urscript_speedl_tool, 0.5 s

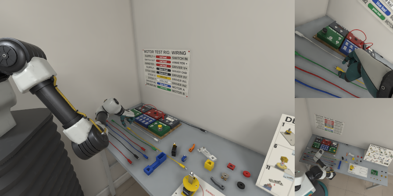R -169 535 800, -6 100 6, 74 1 67, 15, tips 16 25 124, 16 68 125, 6 43 74, -10 40 66, -22 40 59. Base. Camera 580, -3 41 91, 100 7 0

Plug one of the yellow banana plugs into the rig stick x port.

speedl(in_tool([-0.007, 0.002, 0.058, 0.00, -0.02, 0.00]), a=5)
rq_move(238)
set_thumb([-0.001, 0.008, 0.000])
set_index([0.000, -0.011, 0.000])
set_middle([0.000, 0.000, 0.000])
set_ring([0.000, 0.000, 0.000])
set_little([0.000, 0.000, 0.000])
set_base([0.000, 0.000, 0.000])
